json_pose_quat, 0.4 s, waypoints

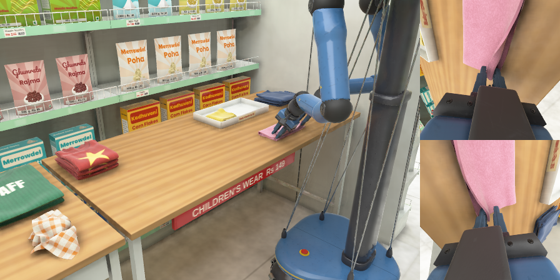R 299 -97 834, 53 -1 -85, 85 -3 53, 18. L 300 123 832, 53 -2 -85, -85 2 -53, 18. Base. Camera -518 1423 1454, 64 -66 -40, -72 -69 -1
{"right": {"position": [0.299, -0.097, 0.834], "rotation": [0.195, 0.691, 0.669, 0.193], "gripper": 0.018}, "left": {"position": [0.300, 0.123, 0.832], "rotation": [0.190, -0.669, 0.690, -0.201], "gripper": 0.018}, "base": [0.000, 0.000, 0.000]}

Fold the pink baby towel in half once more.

{"right": {"position": [0.283, -0.096, 0.840], "rotation": [0.183, 0.694, 0.673, 0.180], "gripper": 0.021}, "left": {"position": [0.286, 0.123, 0.840], "rotation": [0.180, -0.672, 0.694, -0.186], "gripper": 0.022}}
